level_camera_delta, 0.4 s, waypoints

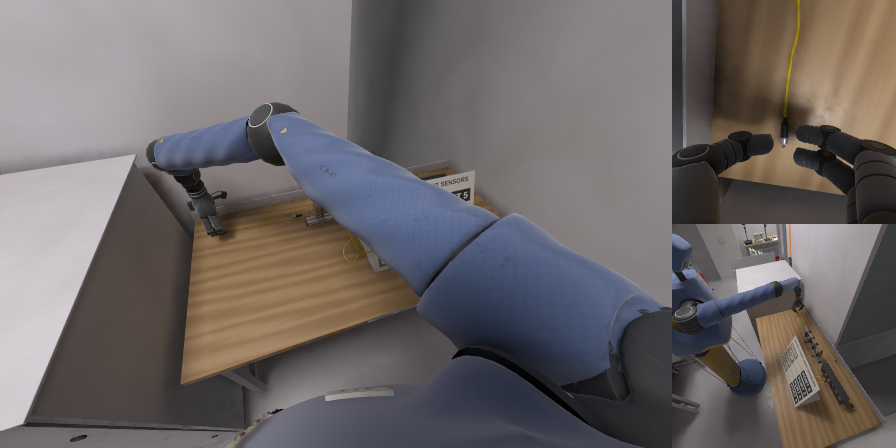R -480 730 632, 1 100 0, 42 0 -91, 23, tips 0 -23 159, 15 22 160, -15 22 160. Base. Head -15 48. Camera 776, 0 75 66, 100 0 0

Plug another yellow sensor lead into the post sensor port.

R501545500501500500501t500499500i500500500m500500500 B500500500
